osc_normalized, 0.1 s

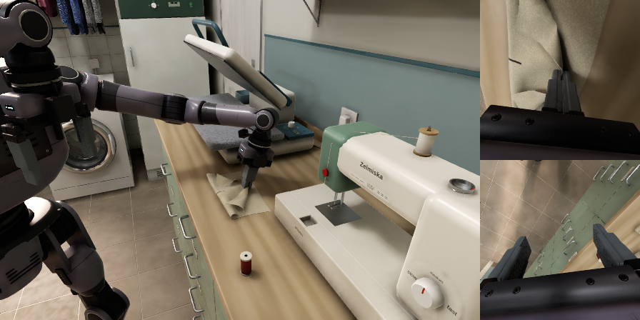R 342 6 282, 0 0 -100, 0 100 0, 94. L 492 437 25, -21 -21 -95, 68 67 -30, 2. Camera 794 -276 511, -37 81 -46, 91 41 -1

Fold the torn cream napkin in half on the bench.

[0.000, 0.000, 0.000, 0.000, 0.000, 0.000, -1.00, 0.000, 0.000, 0.000, 0.000, 0.000, 0.000, 0.99]
